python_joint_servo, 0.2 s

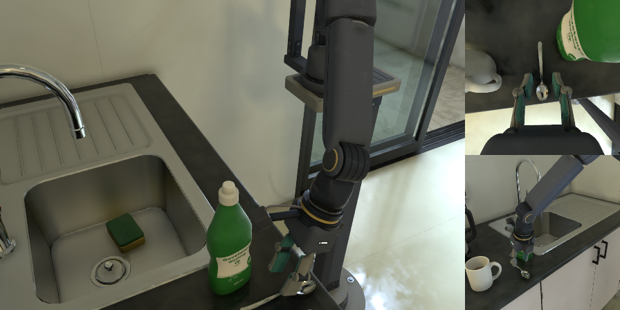R joints -53 52 3 82 -32 41 85, 477 403 905, 34 -4 -94, -11 -99 1, 37. Camera 742 760 1473, -35 -72 -59, -90 44 -1
arm.servo_j([-0.921, 0.911, 0.061, 1.428, -0.556, 0.715, 1.477])
arm.gripper.move(0.037)

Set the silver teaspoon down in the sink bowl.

arm.servo_j([-0.918, 0.917, 0.056, 1.430, -0.558, 0.698, 1.476])
